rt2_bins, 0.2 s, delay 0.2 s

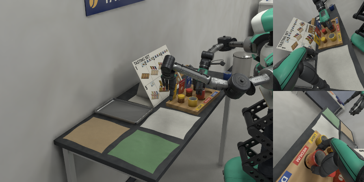R 433 -9 894, 2 0 -100, 37 93 0, 48, tips 15 15 124, 24 76 125, 6 78 125, -10 43 56, -22 42 51. L 595 307 1022, 0 0 -100, 0 100 0, 96, tips 15 12 123, 21 -106 124, 4 -106 125, -13 -107 122, -28 -104 102. Base. Camera 523 1688 1676, 16 -89 -42, -99 -17 -3

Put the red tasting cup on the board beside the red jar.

0 128 129 126 128 128 128 168 128 128 128 128 128 128 128 128 128 128 128 128 128 128 128 128 128 128 128 128 128 0 128 128 128 128 128 128 128 128 128 128 128 128 128 128 128 128 128 128
